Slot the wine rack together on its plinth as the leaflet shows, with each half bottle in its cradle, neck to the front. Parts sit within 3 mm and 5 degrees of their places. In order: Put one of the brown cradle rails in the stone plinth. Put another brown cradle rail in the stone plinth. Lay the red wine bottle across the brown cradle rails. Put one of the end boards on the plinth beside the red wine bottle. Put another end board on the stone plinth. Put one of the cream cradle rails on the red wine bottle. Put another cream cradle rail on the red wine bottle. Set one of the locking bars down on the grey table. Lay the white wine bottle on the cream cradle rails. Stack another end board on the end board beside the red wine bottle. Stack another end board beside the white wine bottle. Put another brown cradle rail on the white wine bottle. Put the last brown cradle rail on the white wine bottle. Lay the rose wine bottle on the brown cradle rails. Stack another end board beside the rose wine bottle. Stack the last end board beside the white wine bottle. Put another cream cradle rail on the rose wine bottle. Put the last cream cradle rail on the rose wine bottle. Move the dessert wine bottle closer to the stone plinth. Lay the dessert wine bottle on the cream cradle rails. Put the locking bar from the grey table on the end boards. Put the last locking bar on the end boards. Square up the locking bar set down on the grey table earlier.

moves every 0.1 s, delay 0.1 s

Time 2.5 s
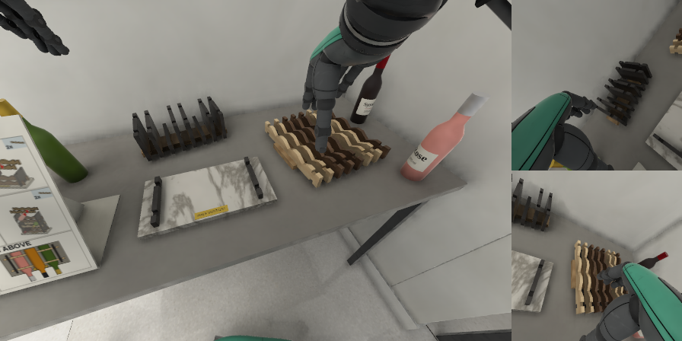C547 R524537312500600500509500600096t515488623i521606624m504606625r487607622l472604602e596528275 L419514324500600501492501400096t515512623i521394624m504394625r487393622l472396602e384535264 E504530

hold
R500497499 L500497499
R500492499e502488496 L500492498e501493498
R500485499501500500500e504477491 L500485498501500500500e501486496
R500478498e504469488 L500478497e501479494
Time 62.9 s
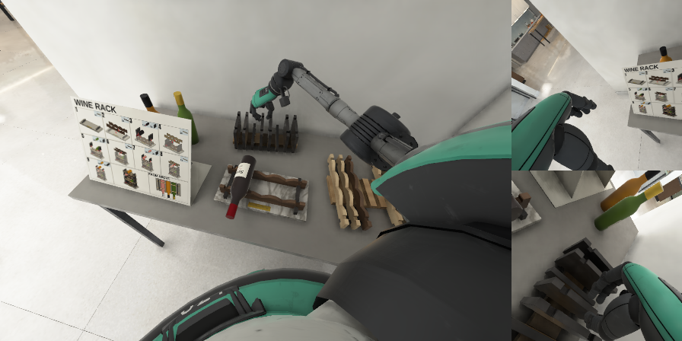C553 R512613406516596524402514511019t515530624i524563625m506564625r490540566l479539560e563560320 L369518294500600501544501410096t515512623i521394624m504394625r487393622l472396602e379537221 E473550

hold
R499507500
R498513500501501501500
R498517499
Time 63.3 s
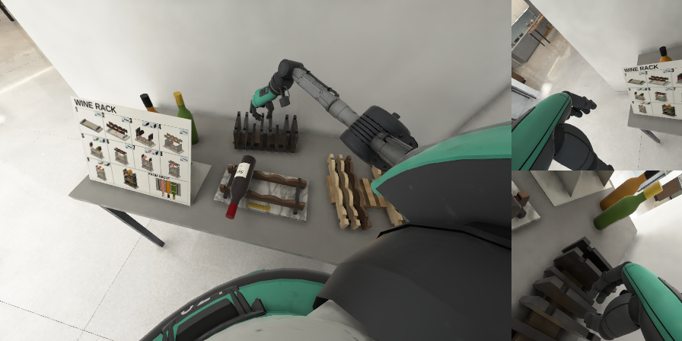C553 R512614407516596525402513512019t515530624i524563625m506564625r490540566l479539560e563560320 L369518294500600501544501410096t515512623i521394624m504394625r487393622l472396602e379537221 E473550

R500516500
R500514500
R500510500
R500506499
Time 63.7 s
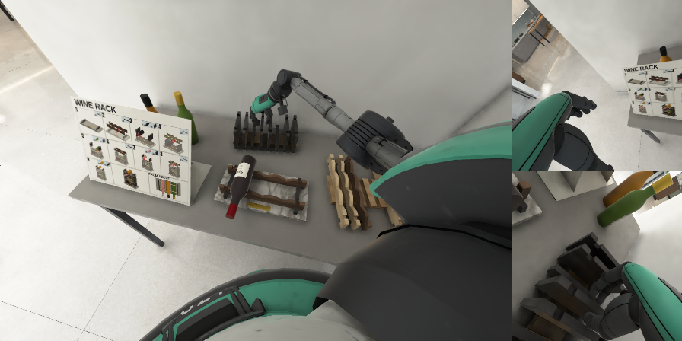C553 R512620407515596525402512513019t515530624i524563625m506564625r490540566l479539560e561563319 L369518294500600501544501410096t515512623i521394624m504394625r487393622l472396602e379537221 E473550

hold
R500501500
hold
Rt500506500i500496500m500496500
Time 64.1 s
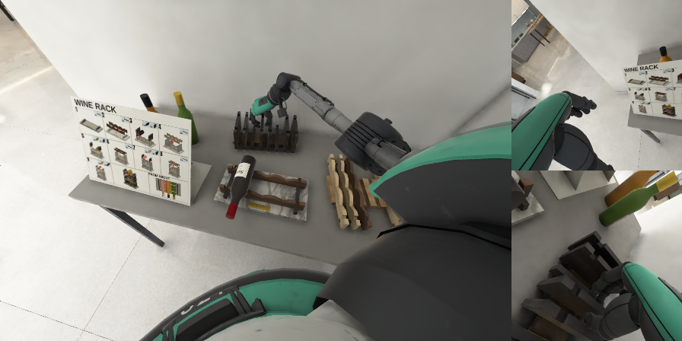C553 R512622407515596525402512513019t515530624i524563625m506564625r490540566l479539560e561563319 L369518294500600501544501410096t515512623i521394624m504394625r487393622l472396602e379537221 E473550

hold
Rt500505500i500496500m500496500
Rt500505500i500496500m500496500
Rt500500499i500501500m500496500
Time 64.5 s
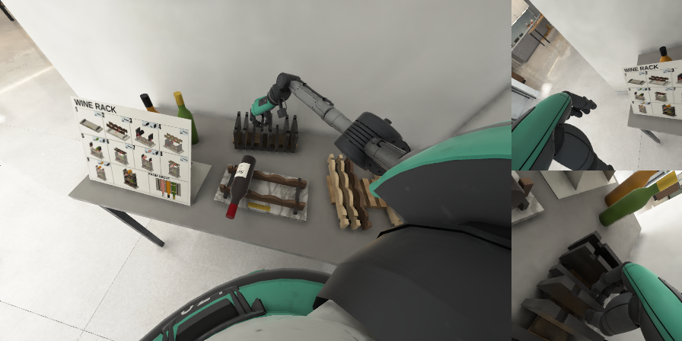C553 R511622407515596525402512513011t515534625i524560625m506561625r490540566l479539560e561563319 L369518294500600501544501410096t515512623i521394624m504394625r487393622l472396602e379537221 E473550

Rt500503499i500499500m500500499
Rt500508498i499497499m500499499r500500498l500500499
Rt501512496i499494498m500497498r500500497l500500497
R500497500t501512496i499494498m500495498r500500497
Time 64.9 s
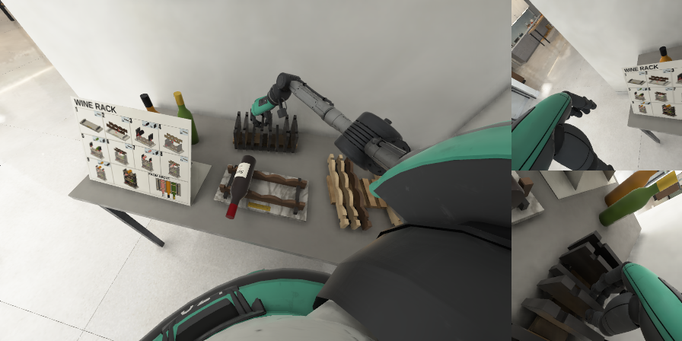C553 R512622407515596525402512513010t515535624i524560626m506560625r490540566l479539560e561563319 L369518294500600501544501410096t515512623i521394624m504394625r487393622l472396602e379537221 E473550

R500492500i499494498r500500497l501500497
R501485500r500500497
R501480499r500500497l500500498
R500474499r500500497l500500498
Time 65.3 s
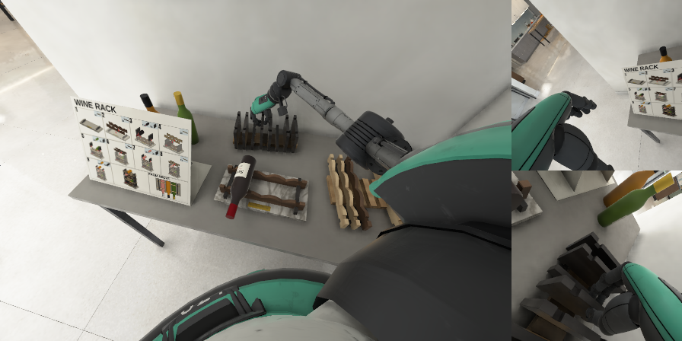C553 R512619407515596525402512513008t515537624i524560625m507560625r490540562l479539556e562562319 L369518294500600501544501410096t515512623i521394624m504394625r487393622l472396602e379537221 E473550

R499466500
R500461500t501510497m499494498r500501497l500501498
R500460500
R500465500
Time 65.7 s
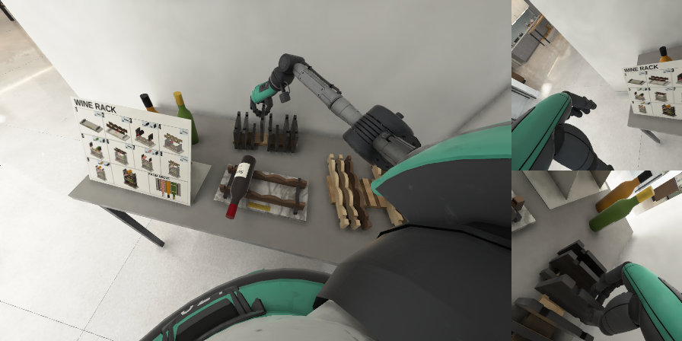C553 R512606407515595526402512513008t515537624i524560625m507560625r490540559l479540554e565559320 L369518294500600501544501410096t515512623i521394624m504394625r487393622l472396602e379537221 E473550

R500471500r499501499l500501498
R500481499
hold
R500498500r500501499
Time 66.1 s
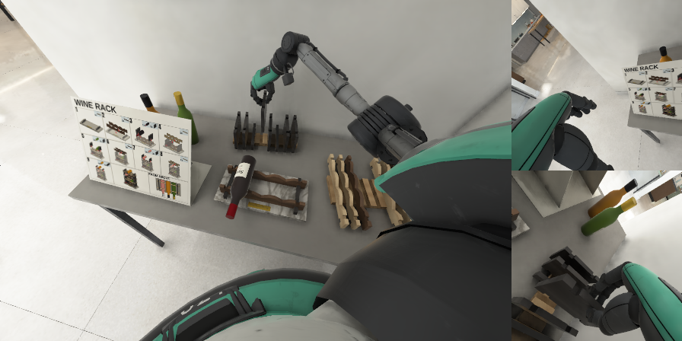C553 R512595407515595526402512513008t515537624i524559625m506559625r490541557l478541551e566556321 L369518294500600501544501410096t515512623i521394624m504394625r487393622l472396602e379537221 E473550

hold
hold
hold
R490496485500501501500e510502497
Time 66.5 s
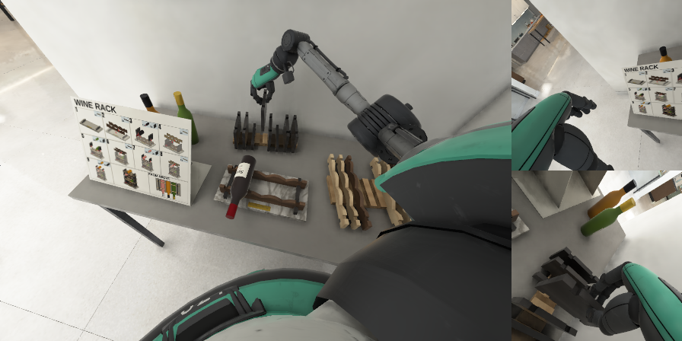C553 R512594407515596525402512513008t515537624i524559625m506559625r490542556l478541551e566555321 L369518294500600501544501410096t515512623i521394624m504394625r487393622l472396602e379537221 E473550

R479493471
R472492460500502501500
R469491456500503501500
R467492454500503502500
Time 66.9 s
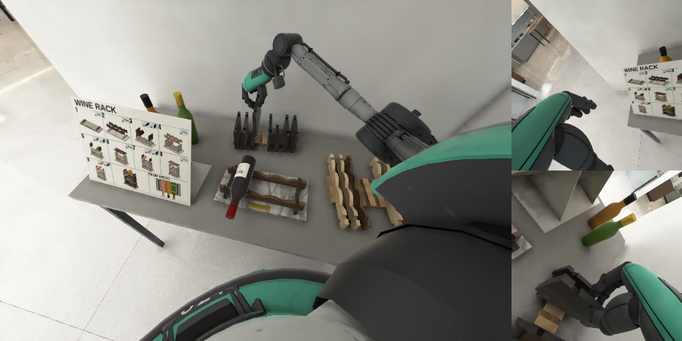C553 R502592394514596525402511515008t515536624i524559625m506559625r490542556l478541551e570558319 L369518294500600501544501410096t515512623i521394624m504394625r487393622l472396602e379537221 E473550

R468495453500503502500
R471500452500502502500
R475506451500502501500
R479513450500503501500
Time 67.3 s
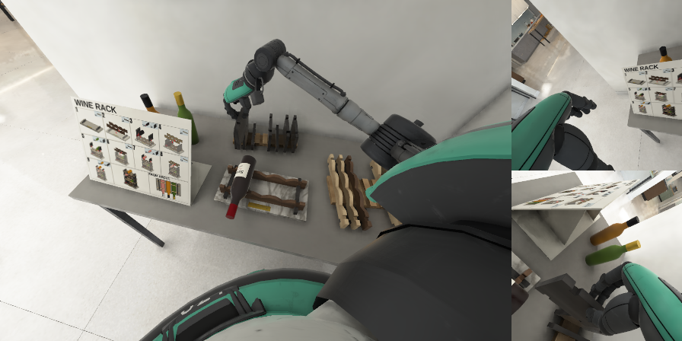C553 R490591374512596525402508518008t515537624i524559625m506559625r490542556l478541551e574562316 L369518294500600501544501410096t515512623i521394624m504394625r487393622l472396602e379537221 E473550

R483519450500503502500
R488525452500503502500
R492528455500502502500
R495525463
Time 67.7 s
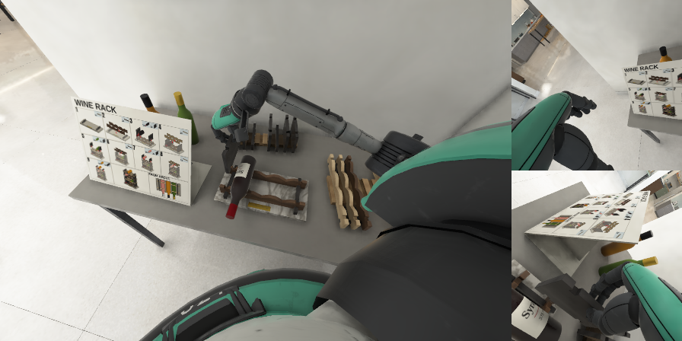C553 R483599354511596525403505523008t515537624i524559625m506559625r490542556l478541551e577567311 L369518294500600501544501410096t515512623i521394624m504394625r487393622l472396602e379537221 E473550

R496519472500501501500
R498510485
hold
R500500500
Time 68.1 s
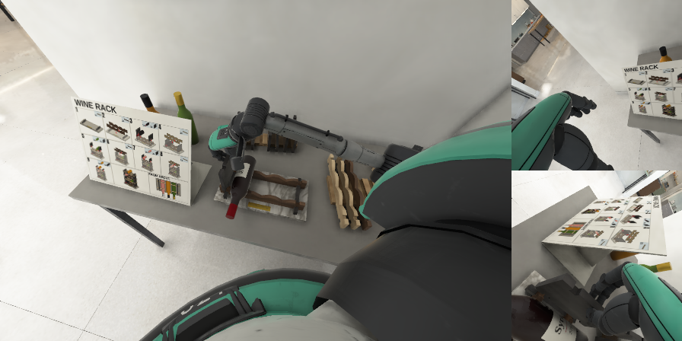C553 R481606344510596525403504524008t515537624i524559625m506559625r490542556l478541551e580571306 L369518294500600501544501410096t515512623i521394624m504394625r487393622l472396602e379537221 E473550

hold
hold
hold
R499503499499500501500
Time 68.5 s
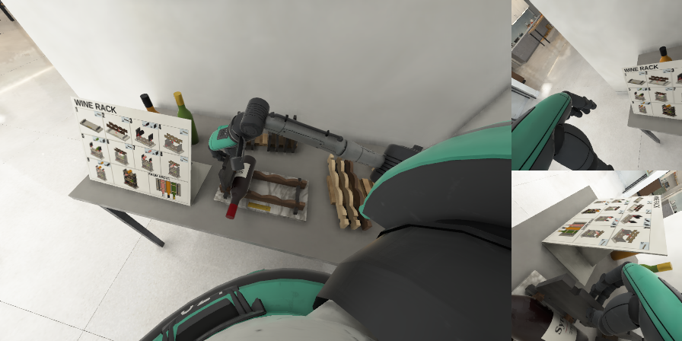C553 R481606344510596525403504524008t515537624i524559625m506559625r490542556l478541551e580571306 L369518294500600501544501410096t515512623i521394624m504394625r487393622l472396602e379537221 E473550

R499507499498500501500
R499509499
R500509500
R500510500
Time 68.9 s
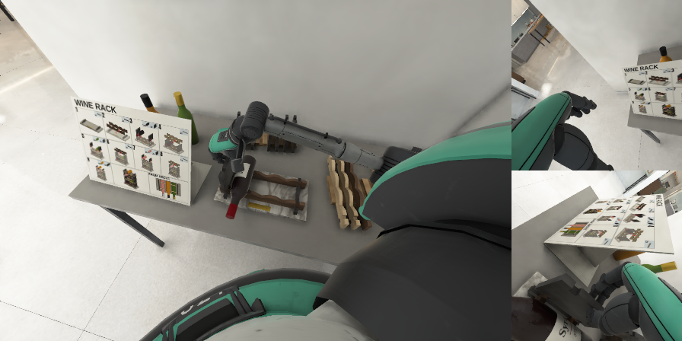C553 R481609344509597523403504524008t515537624i524559625m506559625r490542556l478541551e580572306 L369518294500600501544501410096t515512623i521394624m504394625r487393622l472396602e379537221 E473550

R500510500
R500509499
R500507500
R500505500
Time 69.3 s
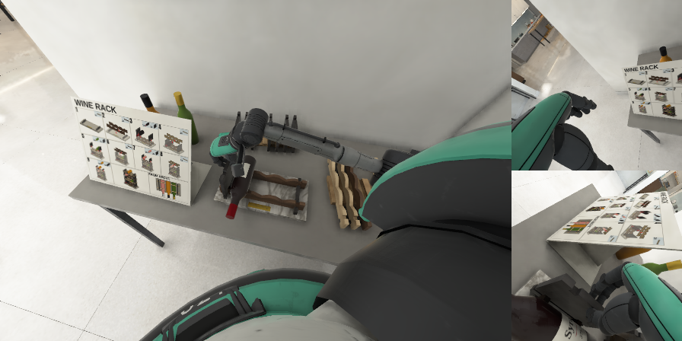C553 R481613344509597523403504524008t515536624i524559625m506559625r490542556l478541551e580573305 L369518294500600501544501410096t515512623i521394624m504394625r487393622l472396602e379537221 E473550

R500503500
hold
Rt500509497m500494497r500501500l500501500
hold
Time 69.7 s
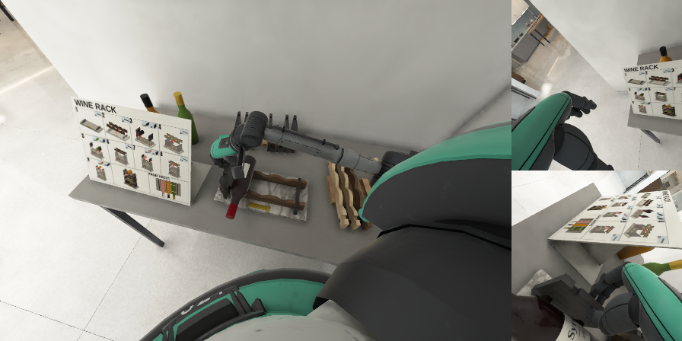C553 R481615344509597523403504524008t515536624i524559625m506559625r490542556l478541551e580574304 L369518294500600501544501410096t515512623i521394624m504394625r487393622l472396602e379537221 E473550

hold
Rt500505499i500497499m500497499
Rt500501500i500501500m500500501l500499500
Rt500499500m500501500r500499500
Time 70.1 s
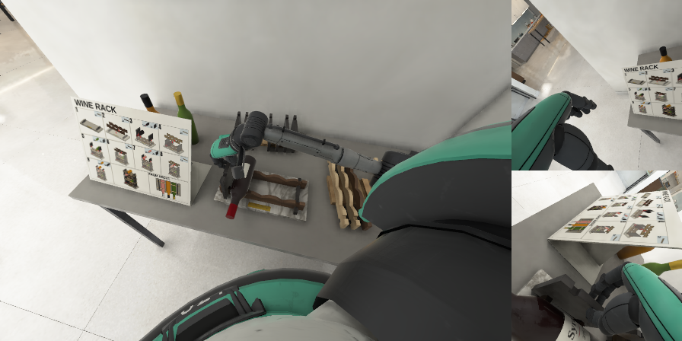C553 R481614344509597523403504524009t515535624i524559625m506559625r490543556l478542551e580574304 L369518294500600501544501410096t515512623i521394624m504394625r487393622l472396602e379537221 E473550

Rt500499500i500502500m500502500
Rt500498499i500502500m500502499
Rt500498500i500503500m500503500
Rt500495500i500504500m500504500r500500503l500500502
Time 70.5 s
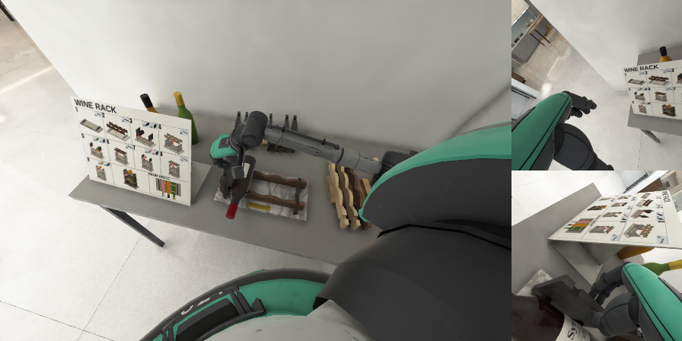C553 R481614344509597523403504524013t515534624i524562625m506562625r490542556l478541551e580574304 L369518294500600501544501410096t515512623i521394624m504394625r487393622l472396602e379537221 E473550

Rr500499504l501499503
Rr500497504l501498506
Rt500498500r500499505
R500493501r500500504l500500503
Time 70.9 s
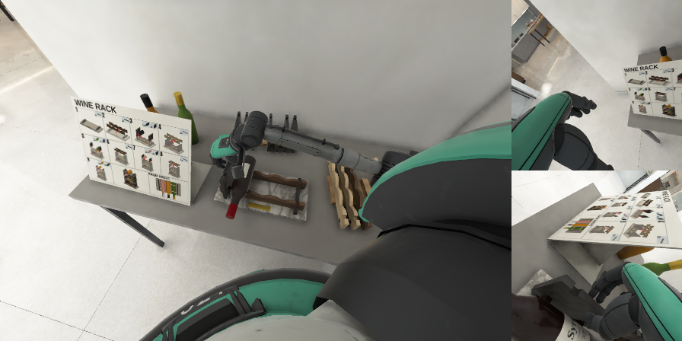C553 R481614344509597523403504524021t515529624i524565625m507565625r490540561l478539556e580574304 L369518294500600501544501410096t515512623i521394624m504394625r487393622l472396602e379537221 E473550

R500480502r500501503l501500502
R500474512500499502500t501503500i500499500m500499500r500500503l501500502
R501480528500497503500t501508498i500497499m500497499r500500501l501500500
R501488541501496504500t500502500i500499500m500499500r500500501l500500501
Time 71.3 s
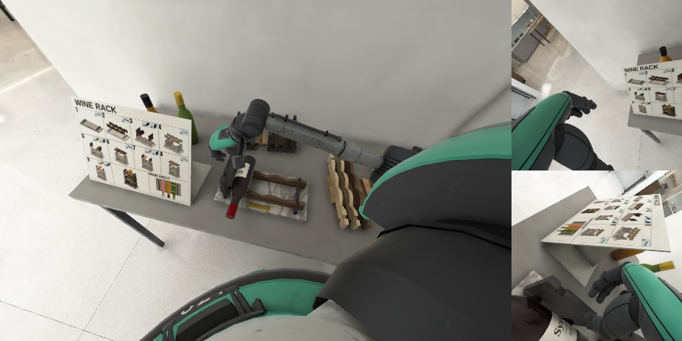C553 R481607348507597523403502523020t515530624i524565625m507565625r490540565l479539559e580572306 L369518294500600501544501410096t515512623i521394624m504394625r487393622l472396602e379537222 E473550

R501494548501496505500t500498500
R503499549501496505500
R506501549501496505500
R510503548501495505500
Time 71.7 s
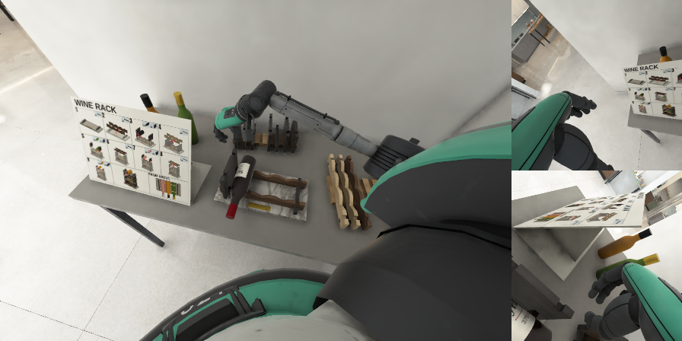C553 R482605367500597525402496517019t515530624i524564625m507564625r490540566l479539559e577569310 L369518294500600501544501410096t515512623i521394624m504394625r487393622l472396602e379537221 E473550

R512506547501495506500
R514508547502496506500
R516509546502496505500
R517510545502496505500
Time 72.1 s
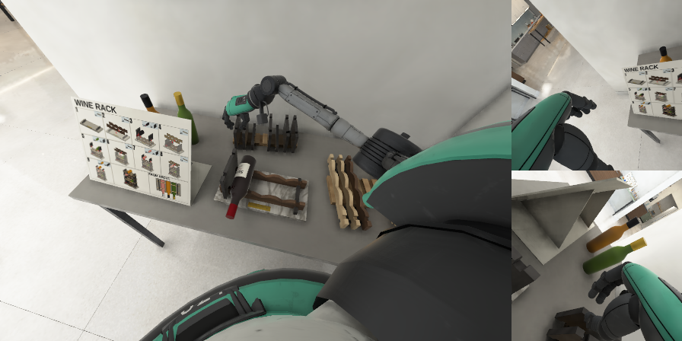C553 R487608388491596526401488511019t515530624i524564625m507564625r490540566l479539559e571568313 L369518294500600501544501410096t515512623i521394624m504394625r487393622l472396602e379537221 E473550

R516510544501496505500
R513509538501496504500
R510506530502497503500
R507504519
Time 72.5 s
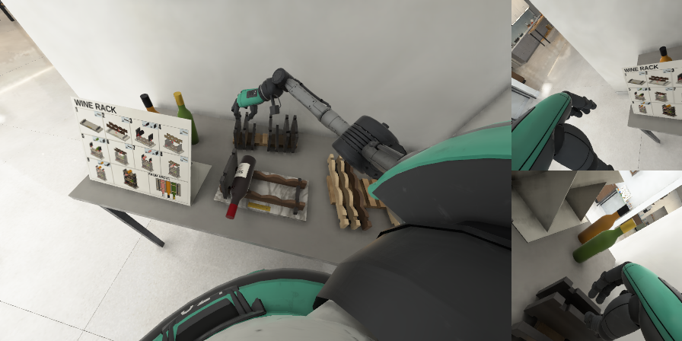C553 R493612405484595526402482505019t515530624i524564625m507564625r490540566l479539559e560565318 L369518294500600501544501410096t515512623i521394624m504394625r487393622l472396602e379537221 E473550

R504502508501499500500
hold
hold
hold
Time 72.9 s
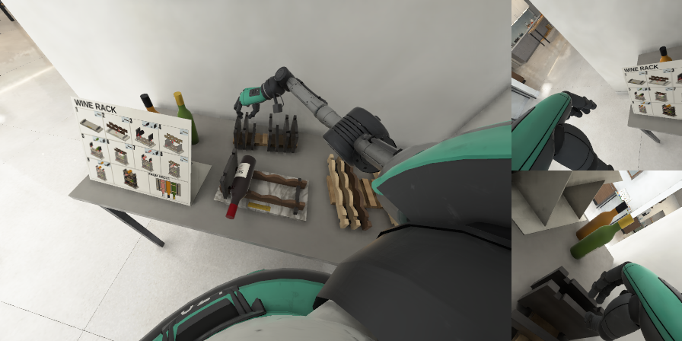C553 R494613408483595527402481503019t515530624i524564625m507564625r490540566l479539559e554562320 L369518294500600501544501410096t515512623i521394624m504394625r487393622l472396602e379537221 E473550

R501506499500501500500
R501512499499501499500
R500517499
R499516500
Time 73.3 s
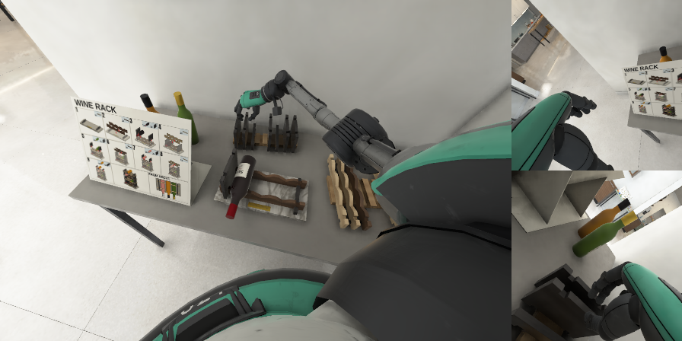C553 R494616408484595527402482504019t515530624i524564625m507564625r490540566l479539559e554562320 L369518294500600501544501410096t515512623i521394624m504394625r487393622l472396602e379537221 E473550

R500514500
R500509500
R500506500
hold
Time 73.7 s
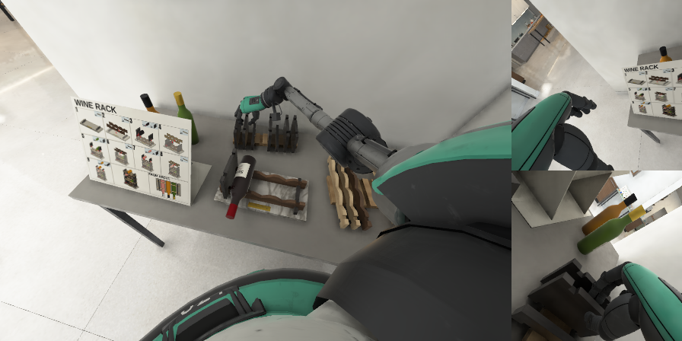C553 R494622408484595527402482505019t515530624i524564625m507564625r490540566l479539559e551562320 L369518294500600501544501410096t515512623i521394624m504394625r487393622l472396602e379537221 E473550

hold
hold
Rt500504500i500495500m500495500
hold
Ri500495500m500495500
